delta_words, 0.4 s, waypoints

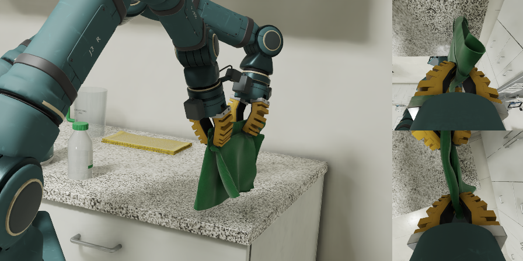R 53 307 1256, 23 94 23, 81 -5 -58, 1. L 116 306 1342, -18 93 -33, 81 -5 -58, 5. Camera 1357, 1 23 97, 100 -5 0

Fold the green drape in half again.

R right 30 up 1 near 20 tipright 1 open 1 L right 29 near 20 tipnear 1 tipright 1 open 1
